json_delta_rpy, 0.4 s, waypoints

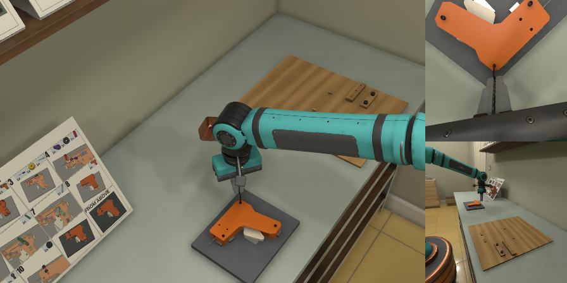R 569 291 81, -1 -3 -100, 25 97 -3, 2. Camera -66 717 1060, 60 -34 -73, -53 -85 -4

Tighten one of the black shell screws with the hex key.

{"arm": {"position": {"x": -8.3, "y": -10.9, "z": -0.4}, "rotation": {"roll": 0.0, "pitch": -0.1, "yaw": -44.8}, "grip": 0.00}}
